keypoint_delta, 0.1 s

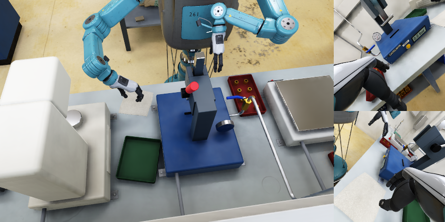R -170 799 546, 0 100 0, 98 0 -18, 40, tips 15 19 124, 21 75 125, 4 74 125. L 212 801 752, 0 100 0, -13 0 99, 96, tips 15 12 123, 21 -106 124, 4 -106 125. Camera 1776, -2 86 51, 100 2 0

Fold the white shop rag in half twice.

R500520513502500498502500500t500500500i500500500m500500500 L500501500500499500500499500
